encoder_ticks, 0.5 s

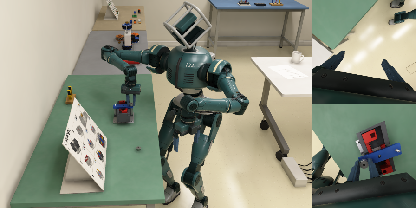R joints 96 65 -97 138 -90 87 42, 306 -219 104, 1 0 -100, 52 -86 0, 24. L joints 86 45 -69 73 -98 106 -80, 551 325 173, 0 0 -100, -96 28 0, 110. Torso joints 358. Base. Camera 1655 977 1046, -71 -53 -46, -60 80 1
3143,2784,944,3621,1028,3035,2530,24,3023,2561,1258,2878,932,3250,1139,110,358,0,0,2048

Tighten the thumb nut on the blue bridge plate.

3123,2787,949,3623,1015,3036,3244,10,3000,2560,1281,2882,915,3252,1138,110,365,0,0,2048
